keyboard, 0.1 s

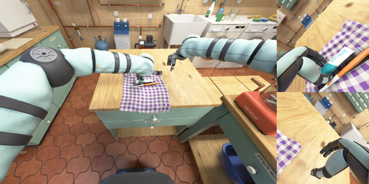R 210 349 509, -1 100 3, -5 -3 100, 44, tips 12 11 105, 18 68 106, 4 68 105. L 19 395 426, 0 100 0, 21 1 -98, 30, tips 12 -19 104, 18 -62 106, 3 -62 106. Base. Head -3 34. Camera 1242, 1 77 64, 100 -1 0

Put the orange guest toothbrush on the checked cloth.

L> z8
